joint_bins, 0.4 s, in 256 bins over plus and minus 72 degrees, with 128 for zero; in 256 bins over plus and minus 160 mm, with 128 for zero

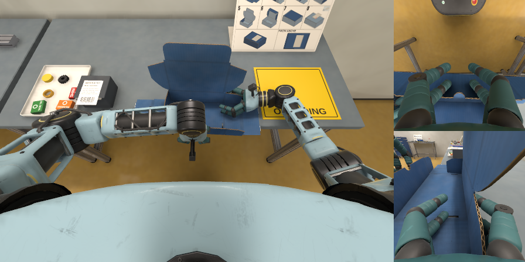R joints 20 26 -24 65 108 -73 -10, 490 -108 850, 9 95 -29, 100 -8 3, 39, tips 19 -28 131, 19 27 131, -19 26 131, -19 -29 131. L joints 48 23 -83 118 39 -97 -3, 334 10 867, 19 -2 -98, 3 100 -1, 30, tips 19 23 131, 19 -23 131, -19 -23 131, -19 28 133. Torso joints 742. Base. Head 0 66. Camera 110 0 1419, 41 0 -91, 0 -100 0

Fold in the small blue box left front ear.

128 128 128 128 128 128 128 55 128 128 128 128 128 128 128 128 128 128 128 129 116 182 136 152 135 167 106 68 128 128 128 128 128 128 128 128 128 128 123 126 128 128 128 128 128 128
